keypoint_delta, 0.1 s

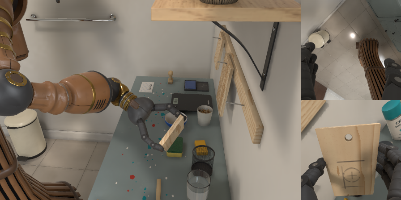R 43 496 607, 78 36 -52, -62 56 -55, 94, tips 0 -57 146, 23 55 146, 0 55 147, -23 55 147. L -532 259 1467, 0 100 0, 61 0 -80, 126, tips 0 76 145, 23 -74 147, 0 -74 147, -23 -74 147. Camera 777, -2 53 85, 100 3 0

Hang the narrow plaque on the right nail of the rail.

R518494489499486526541450505t500526500i500486501m500487501r500486501 L500500500
